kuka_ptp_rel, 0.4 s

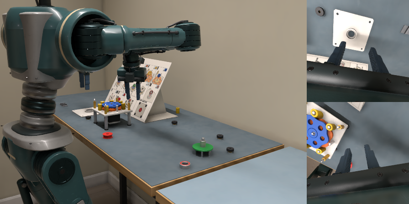R joints 92 24 -100 116 -100 76 58, 376 -20 146, 12 9 -99, 58 -81 0, 31. L joints 71 78 -80 113 83 -84 26, 386 370 132, 0 0 -100, 17 98 0, 56. Torso joints 481. Base. Camera -480 -1050 455, 67 71 -24, 73 -69 0

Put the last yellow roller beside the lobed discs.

R: PTP_REL {A1 -1.39, A2 15.21, A3 -0.70, A4 1.49, A5 -6.02, A6 -8.57, A7 -13.97}
R: GRIP(34.3)
